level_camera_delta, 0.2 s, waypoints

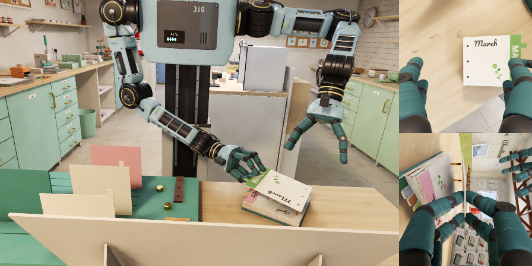R 185 364 710, 74 11 -67, 9 -99 -6, 0, tips 18 -6 129, 19 5 130, -19 5 130, -19 -6 130. L 306 261 636, -23 91 -36, -84 0 54, 112, tips 18 66 131, 19 -66 131, -19 -66 131, -19 66 131. Base. Camera 441, 1 33 94, 100 -4 0

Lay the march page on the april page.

R500502500500500500500t500518489i500470479m500468476r500532477 L500500500t500500500i500500500m500500500r500500500 B500500500
